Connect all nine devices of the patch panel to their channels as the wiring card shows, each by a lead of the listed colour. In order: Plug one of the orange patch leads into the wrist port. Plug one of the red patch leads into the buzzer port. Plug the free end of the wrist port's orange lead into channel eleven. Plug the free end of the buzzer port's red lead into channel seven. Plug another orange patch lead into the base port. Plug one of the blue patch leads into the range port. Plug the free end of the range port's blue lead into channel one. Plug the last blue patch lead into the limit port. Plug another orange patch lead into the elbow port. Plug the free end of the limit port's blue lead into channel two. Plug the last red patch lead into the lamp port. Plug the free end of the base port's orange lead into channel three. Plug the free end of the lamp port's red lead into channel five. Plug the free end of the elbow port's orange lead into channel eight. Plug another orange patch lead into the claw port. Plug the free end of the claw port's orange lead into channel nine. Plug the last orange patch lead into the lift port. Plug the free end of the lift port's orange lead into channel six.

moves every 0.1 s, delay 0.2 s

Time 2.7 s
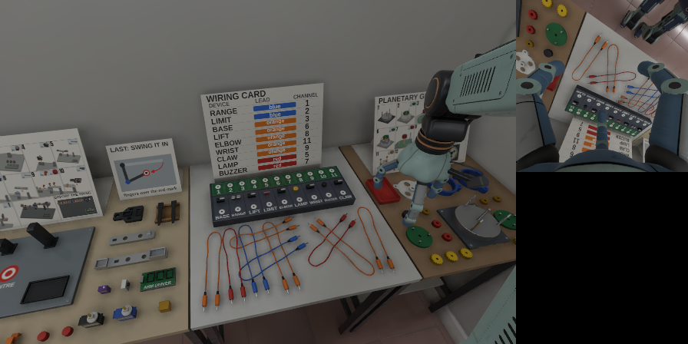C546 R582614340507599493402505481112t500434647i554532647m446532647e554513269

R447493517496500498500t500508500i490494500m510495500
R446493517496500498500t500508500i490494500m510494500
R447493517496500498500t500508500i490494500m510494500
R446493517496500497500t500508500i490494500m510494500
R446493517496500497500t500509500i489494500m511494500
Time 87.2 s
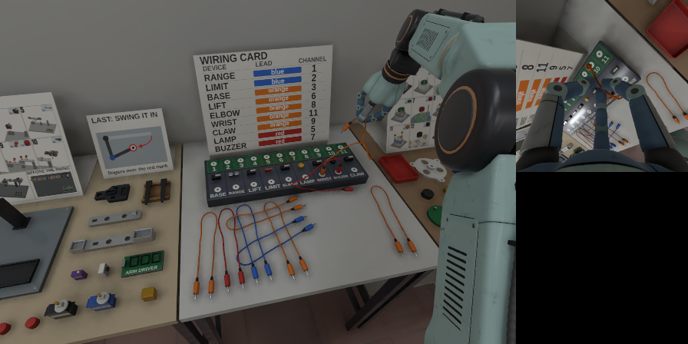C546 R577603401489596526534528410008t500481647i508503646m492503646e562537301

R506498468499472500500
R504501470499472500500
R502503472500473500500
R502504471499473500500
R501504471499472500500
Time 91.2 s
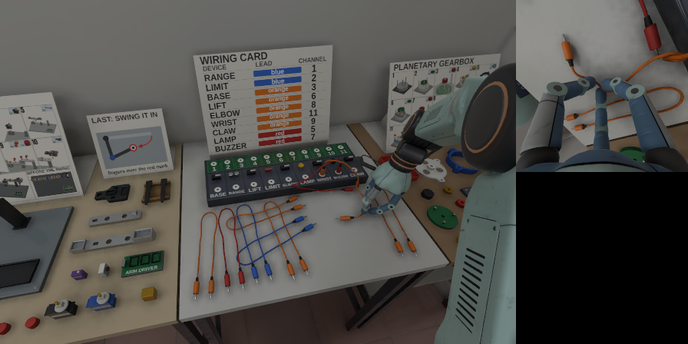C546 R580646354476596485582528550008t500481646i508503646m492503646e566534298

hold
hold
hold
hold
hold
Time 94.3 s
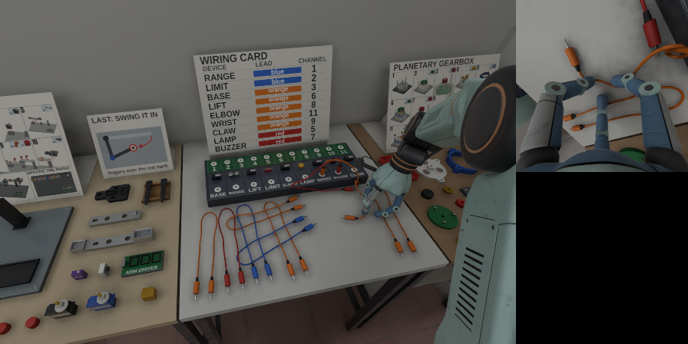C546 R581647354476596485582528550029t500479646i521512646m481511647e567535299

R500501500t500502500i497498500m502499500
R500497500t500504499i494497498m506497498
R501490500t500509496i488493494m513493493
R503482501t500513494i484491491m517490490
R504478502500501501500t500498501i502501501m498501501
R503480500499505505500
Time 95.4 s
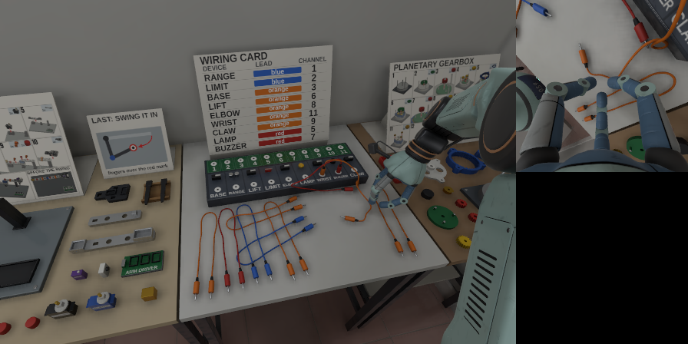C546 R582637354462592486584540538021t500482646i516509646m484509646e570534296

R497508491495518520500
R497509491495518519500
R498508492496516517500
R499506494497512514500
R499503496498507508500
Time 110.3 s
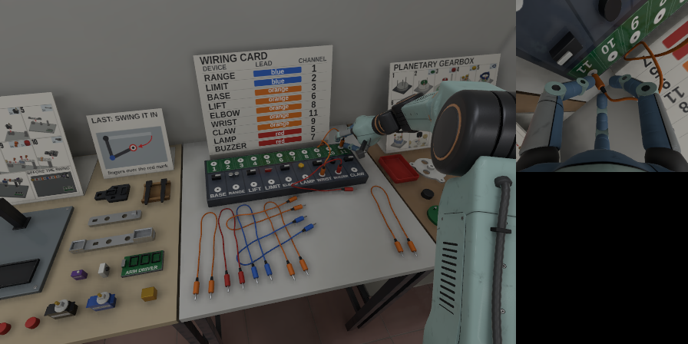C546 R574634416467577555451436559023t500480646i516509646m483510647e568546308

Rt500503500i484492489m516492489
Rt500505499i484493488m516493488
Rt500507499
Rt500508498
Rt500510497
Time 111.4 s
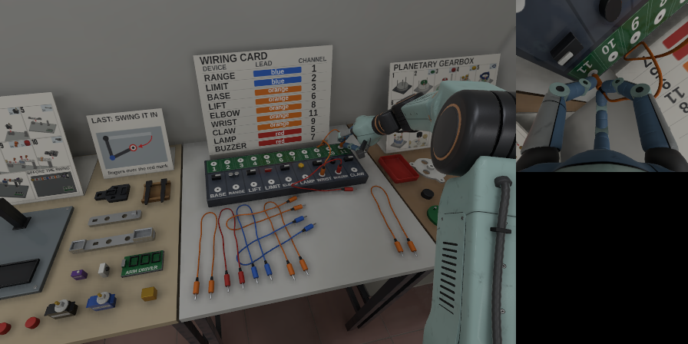C546 R574634416467577554451437560008t500482647i508504642m492504642e568546308

R497509504t500500499
R497511503
R497512503t500498500
hold
R498509502t500501501
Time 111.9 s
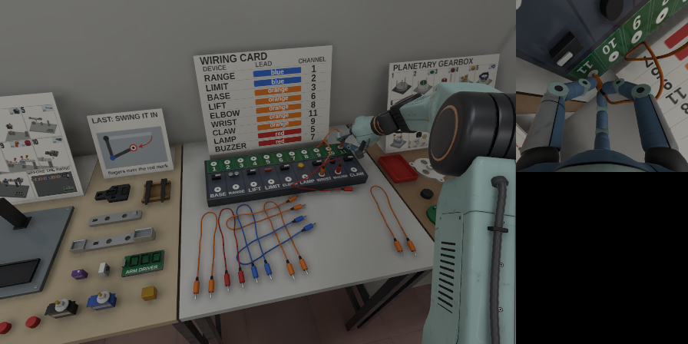C546 R574635417467577555451436559008t500482646i507505640m491505642e568547309

R499506501t500504501
R499503501
R499502501
hold
hold
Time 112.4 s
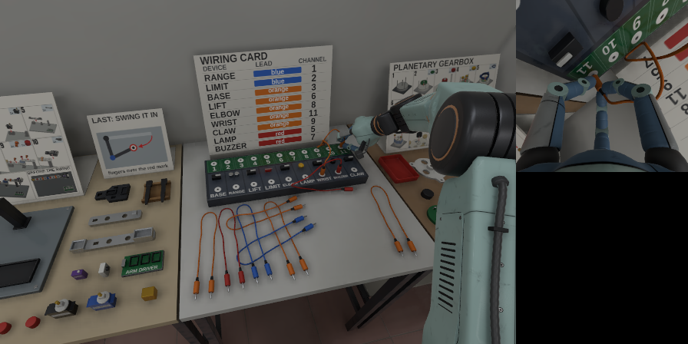C546 R574635416467577555451437560009t500481648i507504640m491505642e568547309

R498506502
R498509503
R498511503t500503498
R497513504t500504497
R497514503t500505497
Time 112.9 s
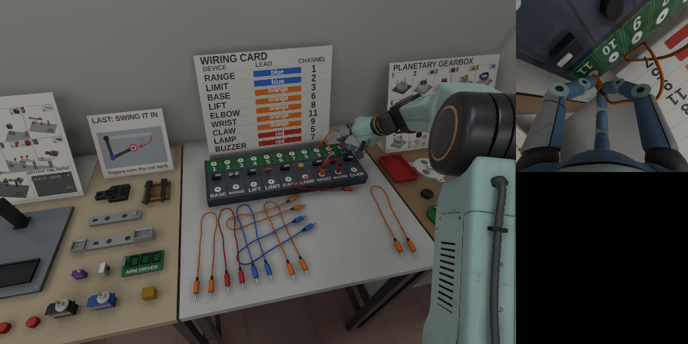C546 R574635417467577555451436559009t500481648i507505640m491505642e568547309

R498514502t500506497
Rt500507498
Rt500508498
R498506502
R499503502
R499500502
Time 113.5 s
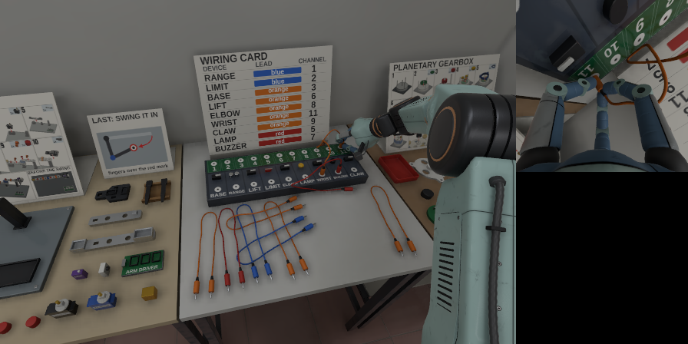C546 R574636417467577555451436559009t500482646i507506640m492506642e568548310

R499498501
R499498501
hold
hold
Rt500498500i513508507m488508506
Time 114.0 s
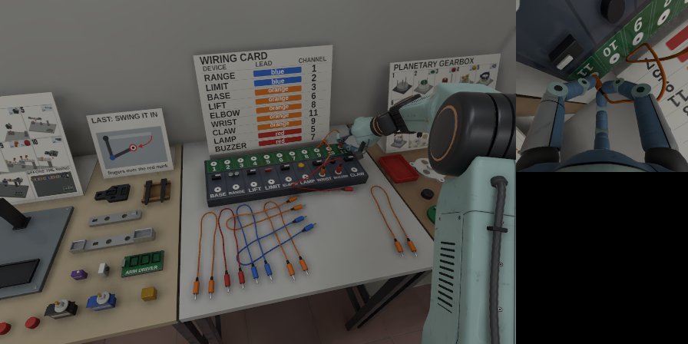C546 R574636416467577554451437560009t500481647i507504641m492504642e568547309

Rt500497499i515509508m486509506
Ri517510508m485510506
Ri508505503m493504502
R501497499i500500499m501500500
R502491497t500501500i496498498m503498499
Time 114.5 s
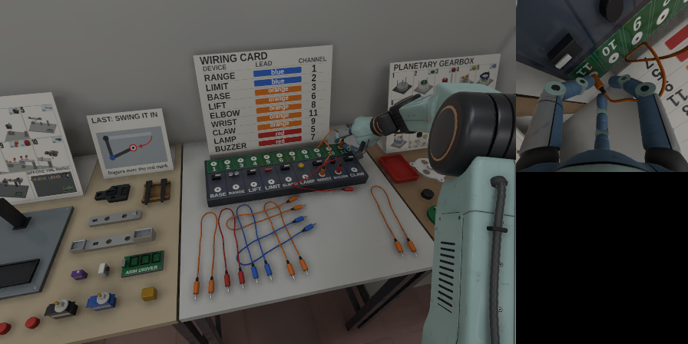C546 R574635416467577555451437560029t500478646i520511648m481511647e568547309

R503485493m503498499
R504480489499500500500
R504476482497499500500i499499500
R500476473493498500500
R495479464488498500500
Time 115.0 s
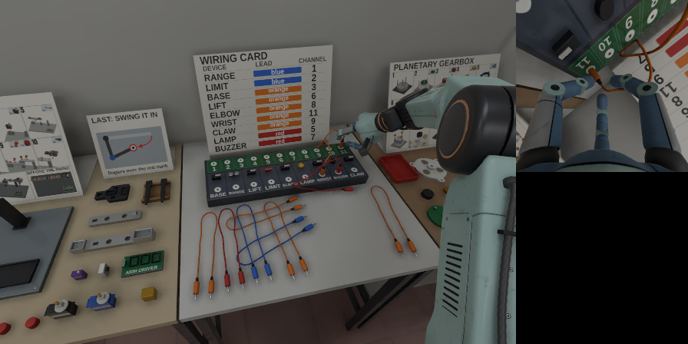C546 R575629414467577555451436560028t500479646i519511647m481511647e568543305

R490484457483498499500
R487490453479498497500
R485495452477498496500
R485501453476498494500
R485507453474499492500
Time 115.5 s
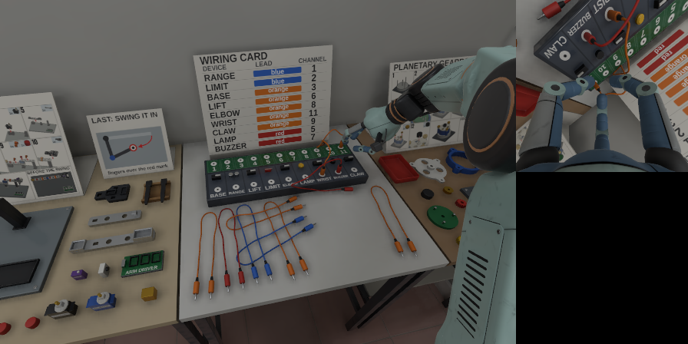C546 R571619393467588534448453572027t500479646i519511647m481511647e564532295

R485512455474499491500
R487517459475499490500
R489520465478499490500
R492521475483499492500
R495516485490499495500
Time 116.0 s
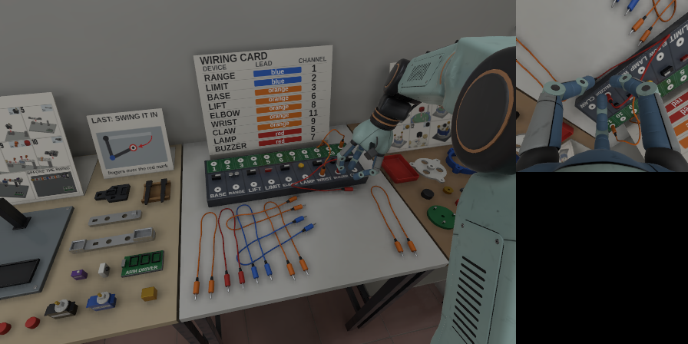C546 R564624367479597491444496582027t500479646i519511647m481511647e558529294

R497507494495499498500
hold
R500500500
hold
hold
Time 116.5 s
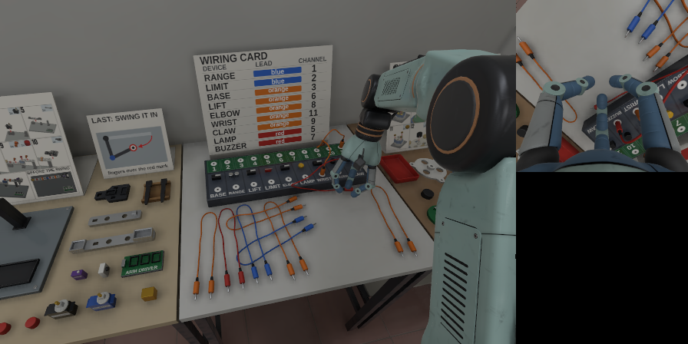C546 R561630359487596474443514581027t500479646i519511647m481511647e555532297

Rm489506500
Rm486508502
Rm481511504
Rm481511503
Rm481511501
Rm481511499
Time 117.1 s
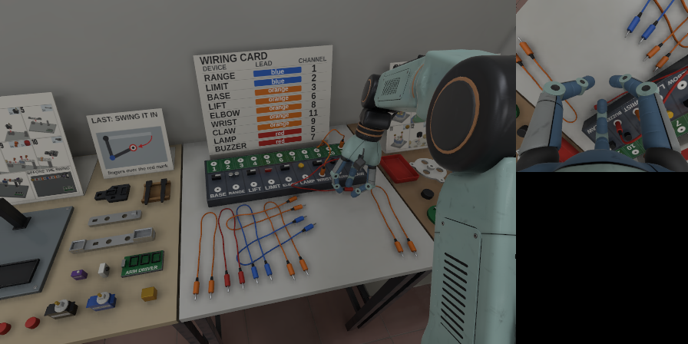C546 R561630359487596474443514581038t500479646i519511647m466519649e555532297

Rm482510498
Rm486508498
Rm489506499
Rm492505499
Rm493504499
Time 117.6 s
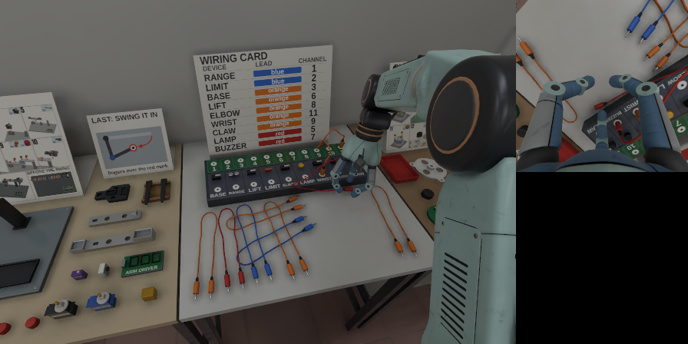C546 R561630359487596474443514581058t500479646i519511647m441534649e555532297

Rm493504499
R500501499m494504499
R501507497
R502512495
R502515496
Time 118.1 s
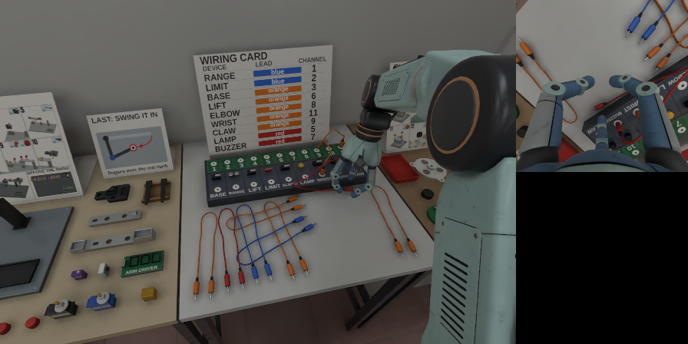C546 R561630359487596474443514581067t500479646i519511647m430541647e555532297

R501516499
R500514503
R499511505
R499509504
R499508502
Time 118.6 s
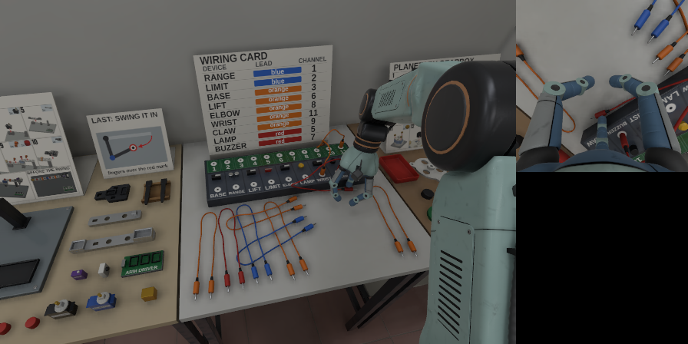C546 R562638358487596474443515581067t500479646i519511647m429541647e556534299

R500508501
R500509499m500499499
R500508493m499500498
R501507486m498500498
R502506483m500497500
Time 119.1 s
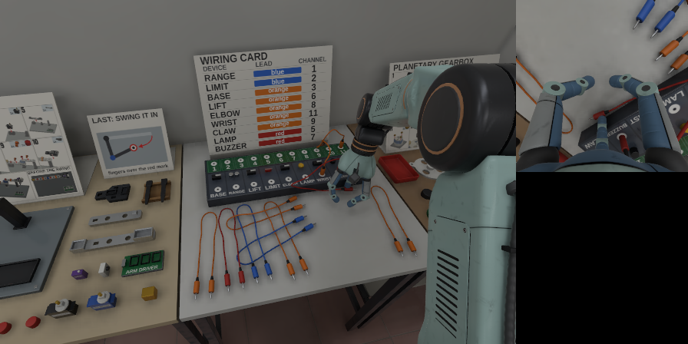C546 R562641359488596477443513581067t500479646i519511647m429541647e556535301

R502505481m504491504
R502505482m508484507
R502505482
R503505481
R503506480
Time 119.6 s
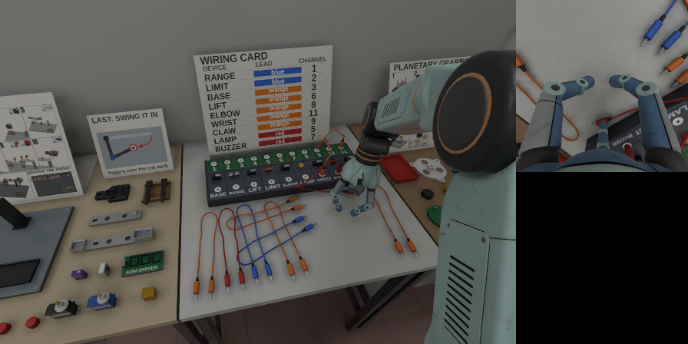C546 R562641351489597478442512581074t500479646i519511647m421548641e555530295

R502504483
R501499485
R501490490
R501481497
R500478500
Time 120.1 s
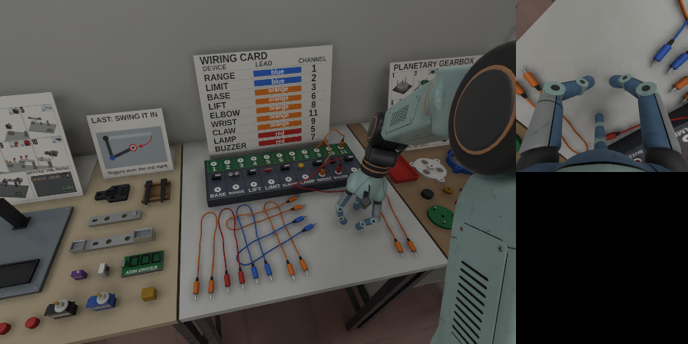C546 R563642342487596474443514581063t500479646i519510647m432533649e555527291

R500479500
R500487500
R500496500
hold
hold
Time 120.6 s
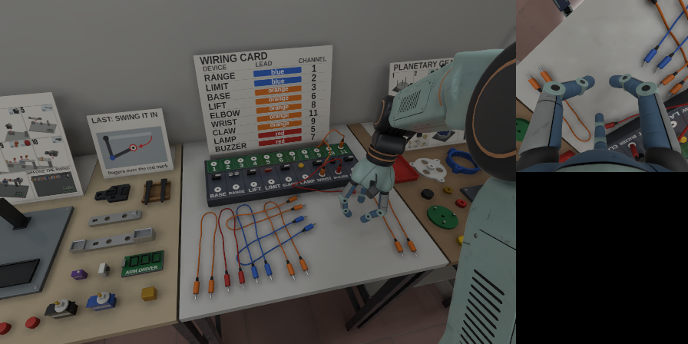C546 R563632341487596474443514581063t500479646i519511647m432533649e555524286

hold
Rm507500501
Rm522493505
Rm522493504
Rm521491503
Rm521490500
Rm520489499
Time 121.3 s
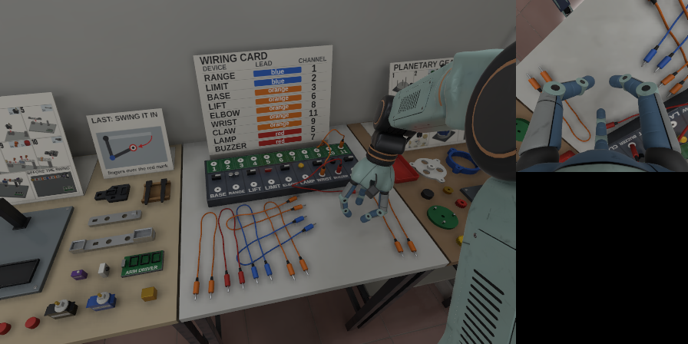C546 R563632341487596474443514581052t500479646i519511647m448529652e555524286

Rm520489498
Rm515491497
Rm511494496
Rm507496496
Rm505497497
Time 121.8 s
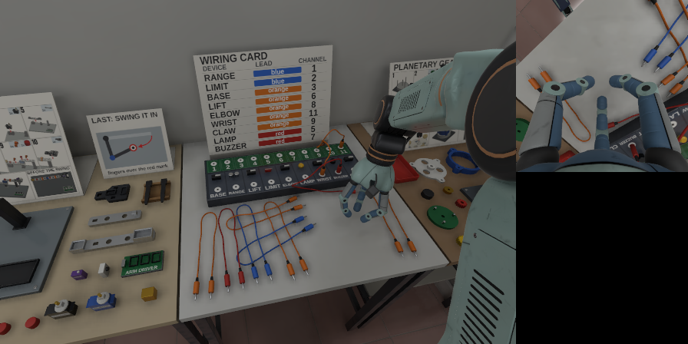C546 R563632341487596474443514581031t500479646i519511647m475514651e555524286

hold
R500500500500502500500i499500500m502499499
R502500503500509500500t500503499i495497498m506497497
R505500506500516499500t500502501i498499500m500500499
R507501508499523499500t500503499i495497498m504497498
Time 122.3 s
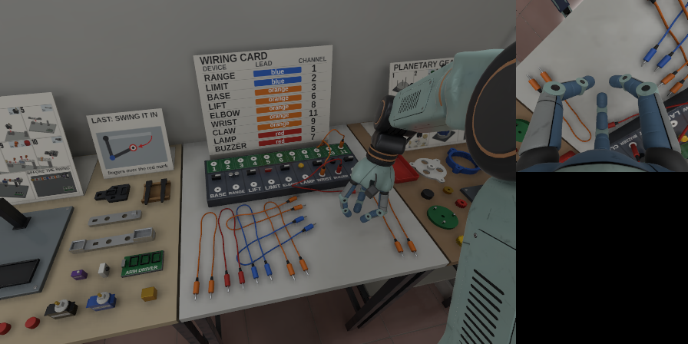C546 R563632342487596474445514582025t500479646i518510647m483510647e555524286

R507501509499527500500t500506498i492495496m507496496
R508501510499528500500t500500501i501501500m498501501
R508500510498528500500t500498501i503502502
R508500510498528500500
R508501510498528500500
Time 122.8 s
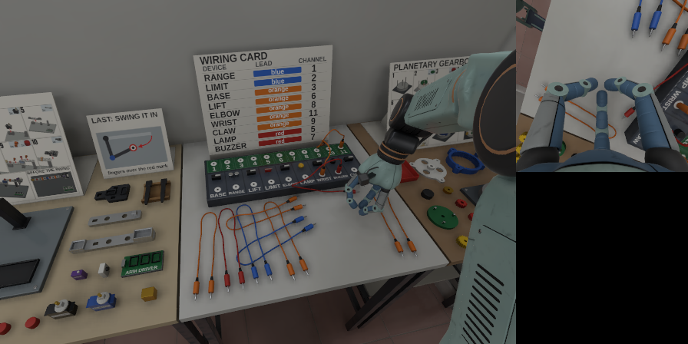C546 R567633347477595481488517598014t500483646i512507644m488507645e558525288

R508501510497528501500
R507500510497528502500
R508500510496528502500
R508501510496527503500
R508501510496527503500
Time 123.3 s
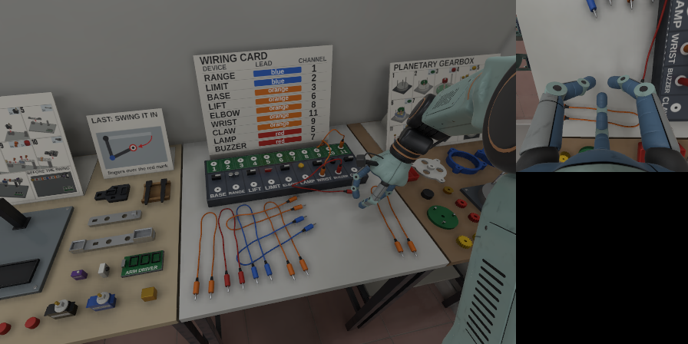C546 R571633353467594492545524586022t500481646i516509647m484509647e563527290

R508501510495527503500
R508501510495527504500
R508501511494527504500
R508501511494528504500
R507500510494527505500
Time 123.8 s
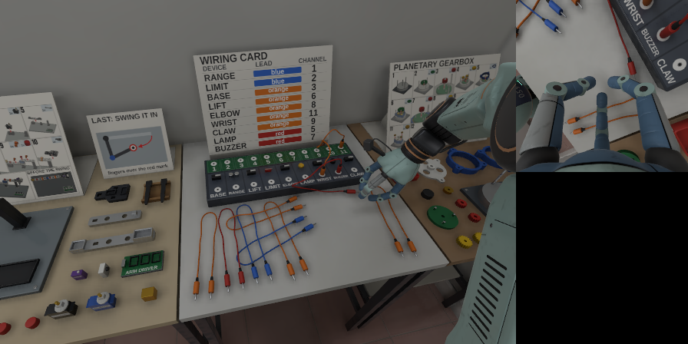C546 R575633358459591501577534554022t500481646i516509647m484509647e566529291

R507500510494526506500
R508501510493526506500
R508501510493526507500
R508501510493526507500
R507504509493524506500
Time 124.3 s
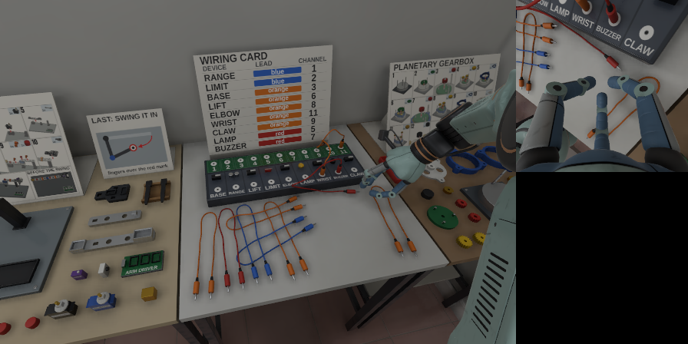C546 R579634364453588512588547504022t500481646i516509647m484509647e570531293

R505507509494520506500
R502511507496514505500
R500514504498508502500
R499509502500503501500
hold
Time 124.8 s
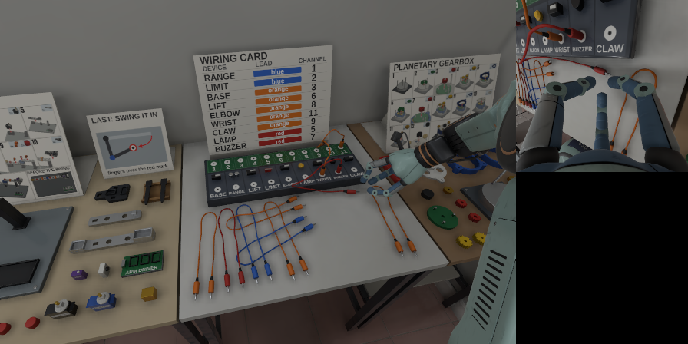C546 R582637369450584521578554468022t500481646i516509647m484509647e574534295

hold
hold
hold
R492505502500500501500
R484510505501500502500
R481512507501500503500
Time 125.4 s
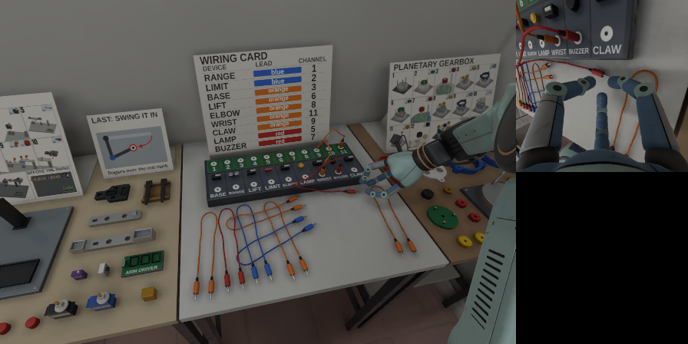C546 R582639369450584522577555467022t500481646i516509647m484509647e574535296

R483512506501501503500
R489512504
R496511501
R500510500
R501507500
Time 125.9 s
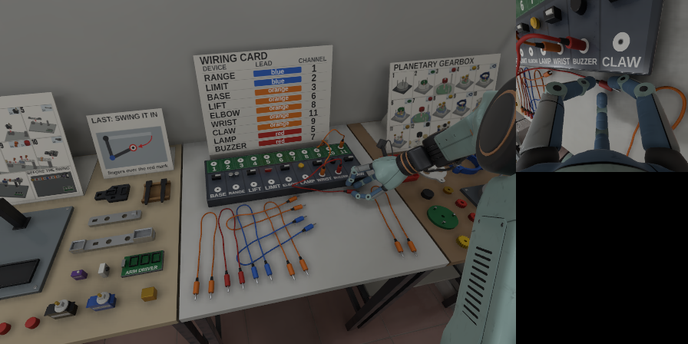C546 R573645372447581523574558467022t500481646i516509647m484509647e573538300

R500505500i501501500
hold
R499504500i501504501m500503501
Rm499504501
Ri502505502m499505502
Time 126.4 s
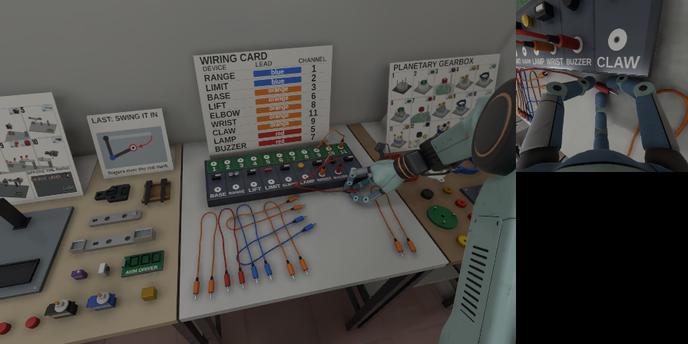C546 R574648373447581524574558467020t500481646i515507645m484506646e573539301

Ri502506502m499506502
Ri491497500m510497500
Ri483493491m516494492
Ri484493491m515494492
Ri488498493m511499494
Ri490501495
Ri491501496m511502496
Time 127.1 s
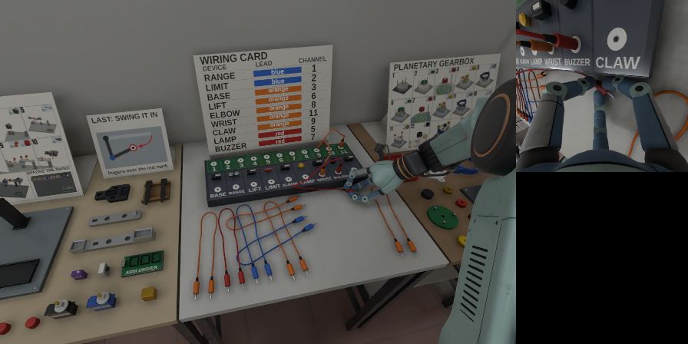C546 R573649372447581523574558467013t500481646i511502643m488502644e573539301

hold
hold
hold
hold
R501496498500501500500
R501492496500503501500
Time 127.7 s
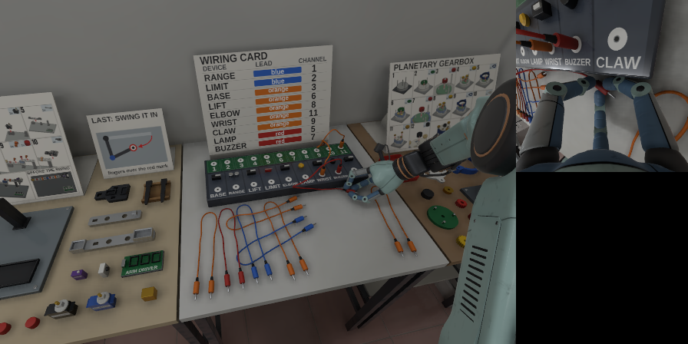C546 R573648372447581523574558467013t500481646i511503644m488503644e573539301

R501490490500508502500
R501490484500514502500
R501492476501520502500
R501495471500524502500
R501497468499526502500
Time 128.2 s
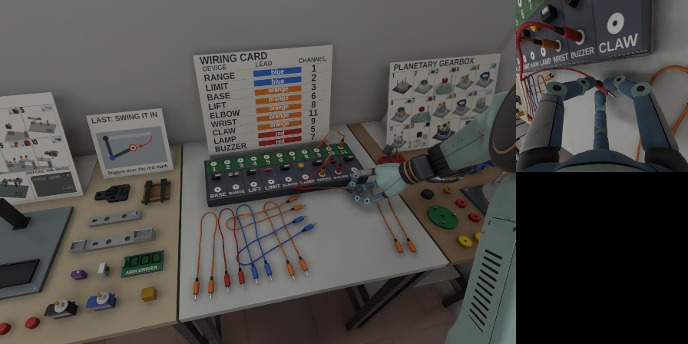C546 R574644367449580532566560456013t500481646i512504644m488503645e572534296

R501497467499526500500
R502497466499526499500
R502497464498526498500
R501499466497522497500
R501502470497518497500
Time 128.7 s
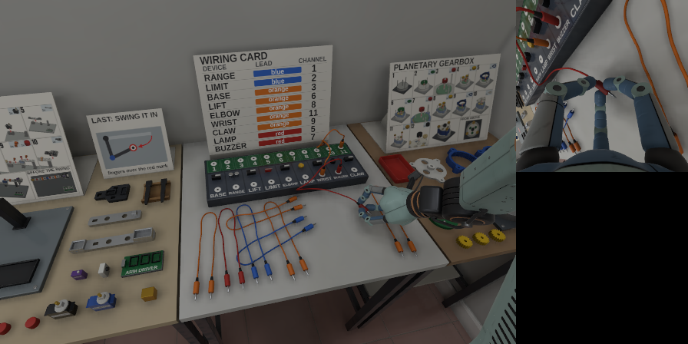C546 R575642349470579553536561429013t500481646i512504644m488503645e564521280

R503505475498511498500
R503508480499505499500
R503510486
R503510489499501500500
R502507492
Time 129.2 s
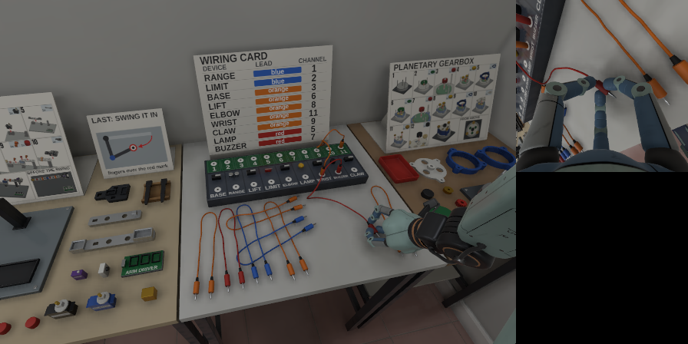C546 R577644335486582556520557421013t500481646i512504644m488503645e558515270

R501504495
R501503498
hold
hold
hold
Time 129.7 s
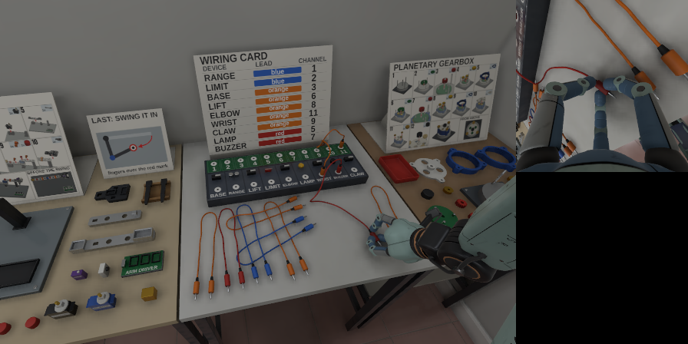C546 R578647332486582555520557420013t500481646i512504644m488503645e559516271

Ri493499497m508499497
Ri497500499m503500499
Rt500499500i501501500m499501500
Ri502501500m498501500
hold
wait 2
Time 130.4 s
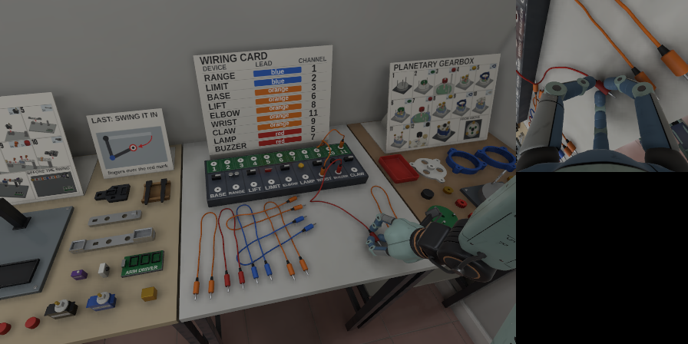C546 R578647332486582555520557420016t500480646i513505644m486504645e559516271

Ri501501500m499501500
R500499500
R500495500501499500500m498502500
R500490500501497499500t500499500i502503502m497504501
R500490501501492499500i503504502m497504501
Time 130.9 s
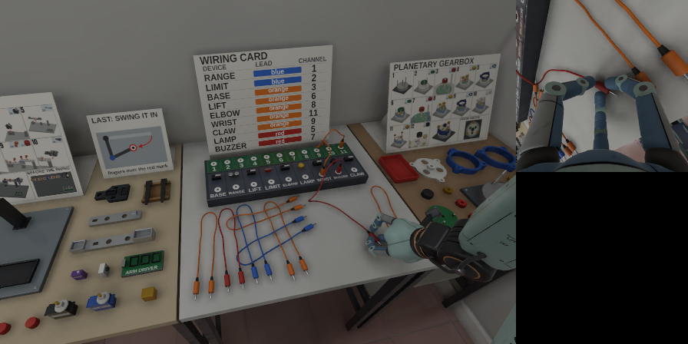C546 R578647332486582555520557420018t500480646i514506644m485505645e559516271

R500491503502486499500m498504501
R500496504503480498500
R500499504504475498500i502501501
R500500505504474498500i501501501
R500500505504473498500
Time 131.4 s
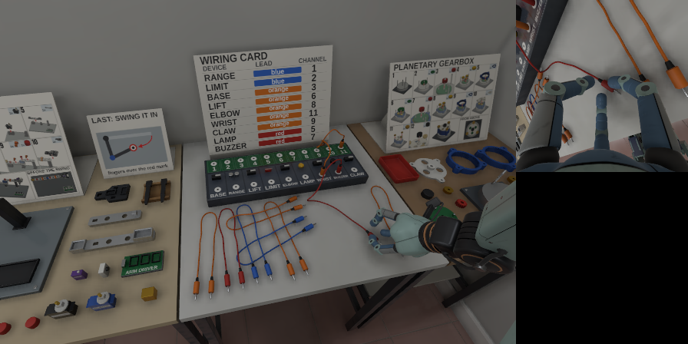C546 R577642333477581554537559428024t500479646i517509646m482510646e560516270

R500500505504473499500
R500500505504473499500
R500500505504473499500
R500500505504473499500
R500500505504473498500
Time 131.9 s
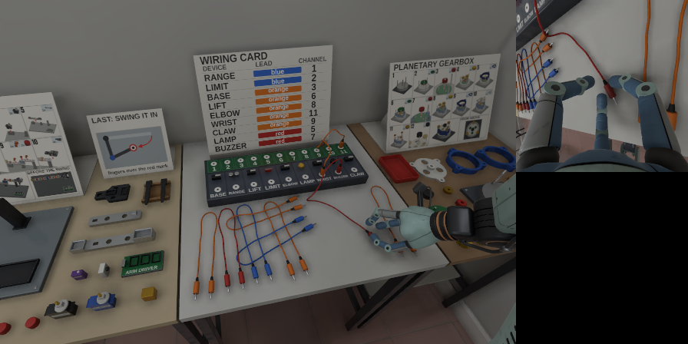C546 R577642335454578542569561461026t500479646i518510647m482510646e568521278

R500500505503473498500
R499499505503473499500
R499500505502473499500
R499500505502473498500
R499500505502473498500
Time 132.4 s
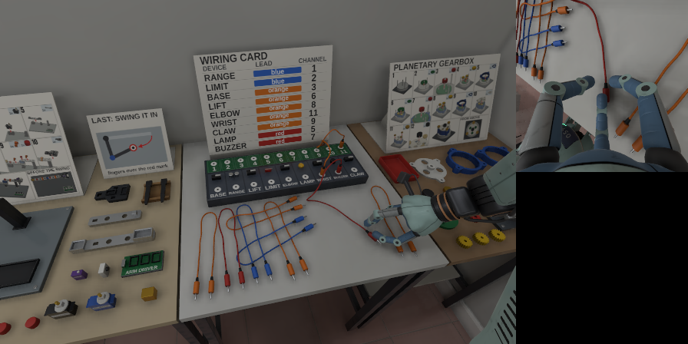C546 R576642337440578519579560505026t500479646i518510647m482510646e574527286

R499499505501473499500
R499499506500473499500
R499500506500473498500
R498500505499473498500
R498500504498473498500
